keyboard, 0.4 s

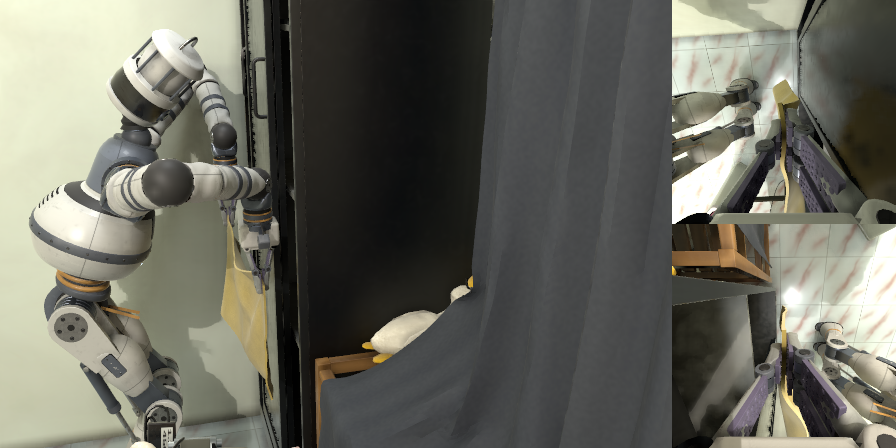R -173 609 1474, 1 100 4, -97 2 -24, 3. L -302 582 1865, 0 100 -1, 98 0 20, 3. Camera 1406, 0 31 95, 100 1 0

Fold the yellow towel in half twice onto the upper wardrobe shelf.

R> d1 r36 l1 x3 L> r35 l1 x3
